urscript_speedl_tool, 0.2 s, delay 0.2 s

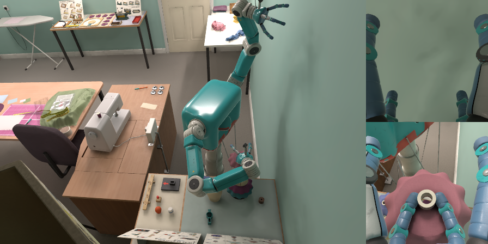R 210 1146 871, -5 51 86, 72 62 -32, 81, tips 0 -73 123, 72 0 123, 0 22 126, -23 0 126. L 393 527 1148, 73 14 -67, -56 -46 -69, 126, tips 0 73 123, 73 0 123, 0 -73 123, -73 0 123. Base. Camera 2326, -8 70 71, 99 11 0

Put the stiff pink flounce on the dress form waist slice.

speedl(in_tool([-0.027, 0.028, 0.027, 0.00, 0.00, 0.00]), a=5) # right
rq_move(120) # right
set_thumb([0.000, 0.000, 0.000]) # right
set_index([0.000, 0.000, 0.000]) # right
set_middle([0.000, 0.000, 0.000]) # right
set_ring([0.000, 0.000, 0.000]) # right
speedl(in_tool([0.000, 0.000, 0.000, 0.00, 0.00, 0.00]), a=5) # left
rq_move(0) # left
set_thumb([0.000, 0.000, 0.000]) # left
set_index([0.000, 0.000, 0.000]) # left
set_middle([0.000, 0.000, 0.000]) # left
set_ring([0.000, 0.000, 0.000]) # left
set_base([0.000, 0.000, 0.00])
